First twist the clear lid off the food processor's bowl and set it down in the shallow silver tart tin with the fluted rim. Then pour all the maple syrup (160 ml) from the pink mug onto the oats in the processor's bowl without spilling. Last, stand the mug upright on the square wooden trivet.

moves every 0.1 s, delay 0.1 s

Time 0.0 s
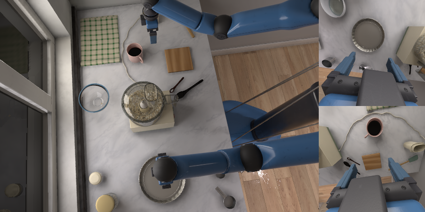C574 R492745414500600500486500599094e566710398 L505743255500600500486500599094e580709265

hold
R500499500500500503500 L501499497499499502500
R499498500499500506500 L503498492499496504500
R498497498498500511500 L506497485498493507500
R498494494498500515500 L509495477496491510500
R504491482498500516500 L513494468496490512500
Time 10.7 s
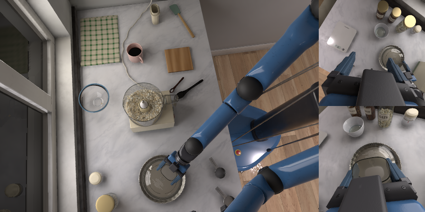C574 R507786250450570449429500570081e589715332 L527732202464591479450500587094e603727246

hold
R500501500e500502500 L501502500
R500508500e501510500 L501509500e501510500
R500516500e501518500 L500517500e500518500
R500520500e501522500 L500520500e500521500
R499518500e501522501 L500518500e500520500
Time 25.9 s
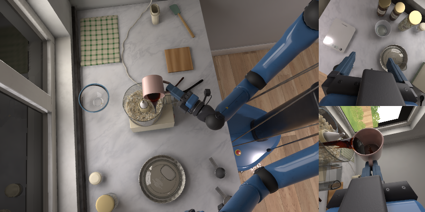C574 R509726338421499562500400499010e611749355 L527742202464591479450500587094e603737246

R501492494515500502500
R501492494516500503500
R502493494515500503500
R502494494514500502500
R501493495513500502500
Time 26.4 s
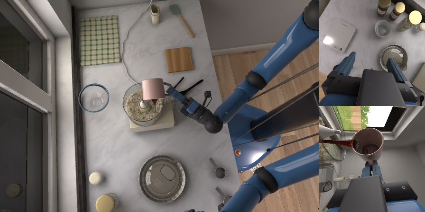C574 R509722334422478558504405470010e612750355 L527742202464591479450500587094e603737246

R501494496511500502500
R501495496509500502500
R501495497507501502500
R501497499
R501498500501500501500
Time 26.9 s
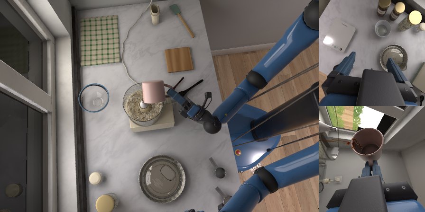C574 R510720332423465553506413452010e612750356 L527742202464591479450500587094e603737246

R501499500
hold
hold
hold
hold
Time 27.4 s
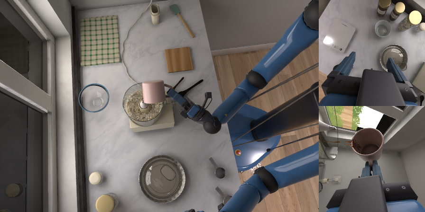C574 R510720332423465553506413451010e612750356 L527742202464591479450500587094e603737246

hold
hold
hold
hold
hold
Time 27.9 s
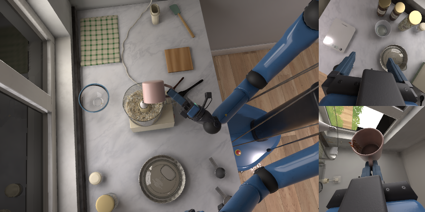C574 R510720332423465553506413451010e612750356 L527742202464591479450500587094e603737246

hold
hold
hold
hold
hold
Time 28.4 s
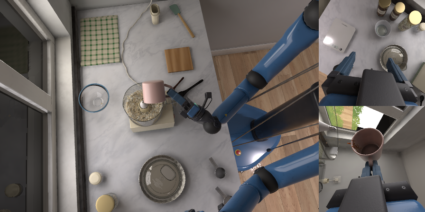C574 R510720332423465553506413451010e612750356 L527742202464591479450500587094e603737246

hold
hold
hold
hold
hold
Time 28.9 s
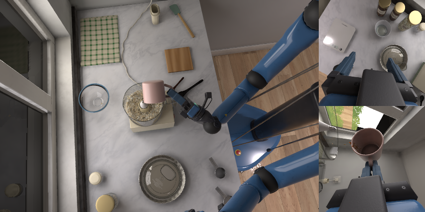C574 R510720332423465553506413451010e612750356 L527742202464591479450500587094e603737246

hold
hold
hold
hold
hold
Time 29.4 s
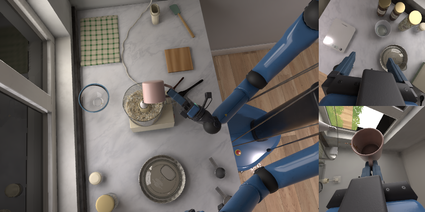C574 R510720332423465553506413451010e612750356 L527742202464591479450500587094e603737246

hold
hold
hold
hold
hold
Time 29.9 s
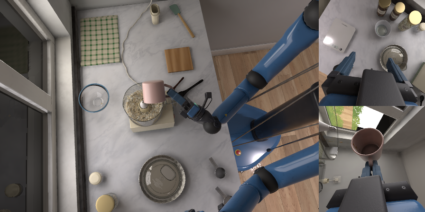C574 R510720332423465553506413451010e612750356 L527742202464591479450500587094e603737246

hold
hold
hold
hold
hold
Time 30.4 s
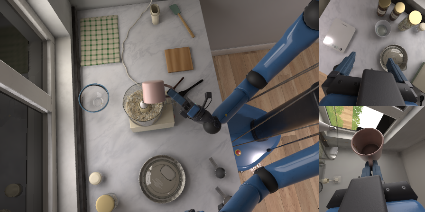C574 R510720332423465553506413451010e612750356 L527742202464591479450500587094e603737246

hold
hold
hold
hold
hold
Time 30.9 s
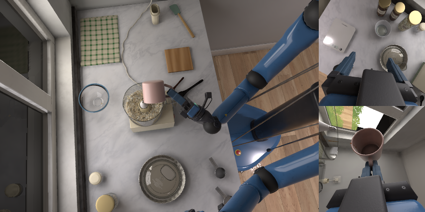C574 R510720332423465553506413451010e612750356 L527742202464591479450500587094e603737246

hold
hold
hold
hold
hold
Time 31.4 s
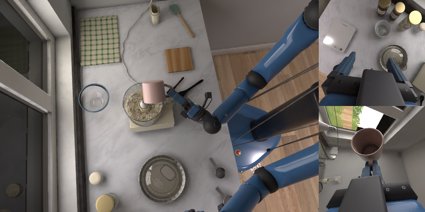C574 R510720332423465553506413451010e612750356 L527742202464591479450500587094e603737246

R500500503496500500500
R500502505490500500500
R500504507486500499500
R500505508483500499500
R500506509482500499500
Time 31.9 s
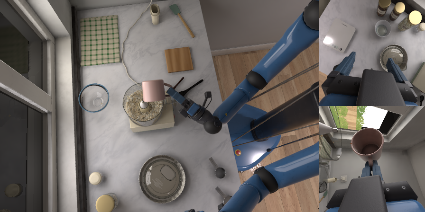C574 R509721334422474557504407463010e612750356 L527742202464591479450500587094e603737246

R500506508482500499500
R500506508481500499500
R499505508481500499500
R499504507482500498500
R500503506482500498500
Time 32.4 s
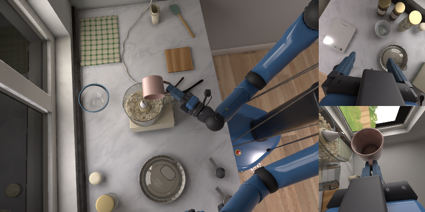C574 R509725338421499562501400499010e610749355 L527742202464591479450500587094e603737246

R500502506482500499500
R500501507482500499500
R500500506482500499500
R500499505482500499500
R500498504481500499500
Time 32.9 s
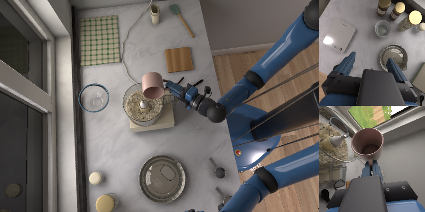C574 R508727342422524558496406534010e608748355 L527742202464591479450500587094e603737246

R500497503481500499500
R501497503482500499500
R501497503482500499500
R500498502482500499500
R501498503482501499500
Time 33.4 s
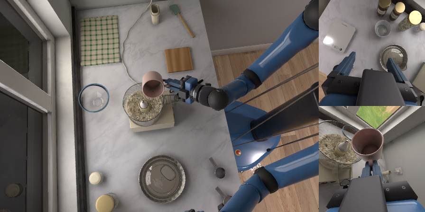C574 R508727343423546544492424565010e605747356 L527742202464591479450500587094e603737246

R504499508482503500500
R508500515483506501500
R513503525485510502500
R517505533488513504500
R519512537490515504500
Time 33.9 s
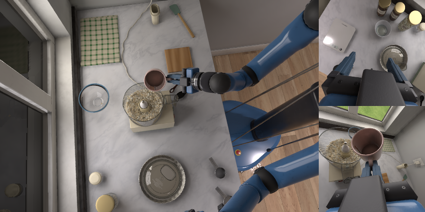C574 R511727350427559533499450587010e604748360 L527742202464591479450500587094e603737246

R520520538490516504500
R520526537490515504500
R520529537490515504500
R519531538490516504500
R519533537490516504500
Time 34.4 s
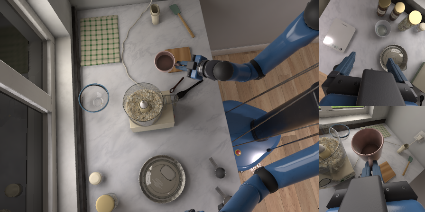C574 R522740371434562541528469591010e616755372 L527742202464591479450500587094e603737246

R519534537490515504500
R520534537491515504500
R520536536491515504500
R519538534491515504500
R516541530492513504500
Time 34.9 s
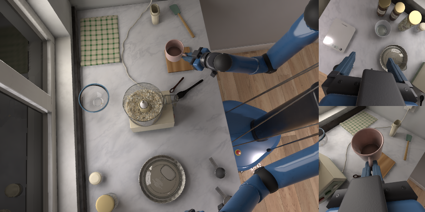C574 R533760391443567547555489583010e634758381 L527742202464591479450500587094e603737246

R513546524494510503500
R509548516496507502500
R506547509498504501500
R504538503
R502526500
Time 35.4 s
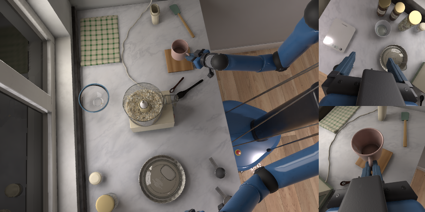C574 R539785403448570549569501572010e647758383 L527742202464591479450500587094e603737246

R501512499
hold
R500498499500500501500
hold
hold
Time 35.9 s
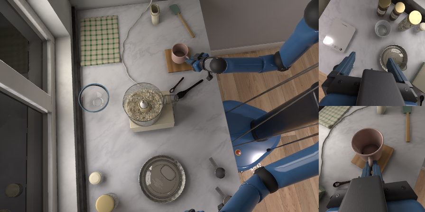C574 R539793403449571549570501572010e649758383 L527742202464591479450500587094e603737246

R500498500501500500500
hold
hold
hold
hold
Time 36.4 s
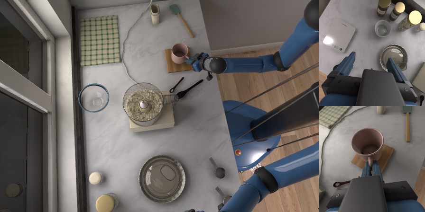C574 R539793403449571549570501572010e648758383 L527742202464591479450500587094e603737246

hold
hold
hold
hold
hold
